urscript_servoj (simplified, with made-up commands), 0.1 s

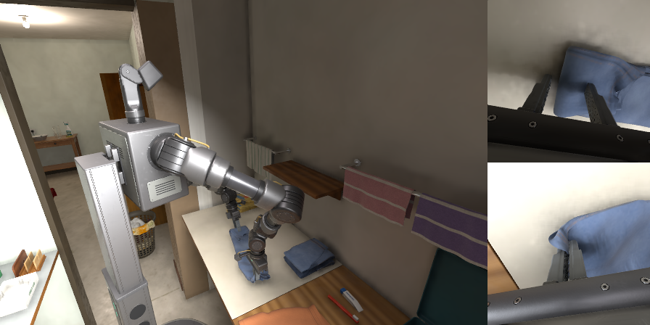R joints 57 42 -122 97 -32 -27 -29, 342 -300 31, 2 8 -100, 27 96 9, 4. L joints 39 1 -44 38 -52 -41 64, 532 51 25, 3 -26 -97, -34 -91 23, 51. Torso joints 933. Base. Camera -247 -925 874, 62 71 -33, 74 -67 -5
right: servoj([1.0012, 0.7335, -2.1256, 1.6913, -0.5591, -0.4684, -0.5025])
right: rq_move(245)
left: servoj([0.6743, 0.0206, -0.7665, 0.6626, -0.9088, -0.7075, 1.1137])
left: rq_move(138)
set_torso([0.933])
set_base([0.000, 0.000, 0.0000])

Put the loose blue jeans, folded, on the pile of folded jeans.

right: servoj([1.0010, 0.7341, -2.1255, 1.6918, -0.5580, -0.4681, -0.5033])
right: rq_move(255)
left: servoj([0.6715, 0.0176, -0.7719, 0.6541, -0.8916, -0.6994, 1.1019])
left: rq_move(132)
set_base([0.000, 0.000, 0.0004])
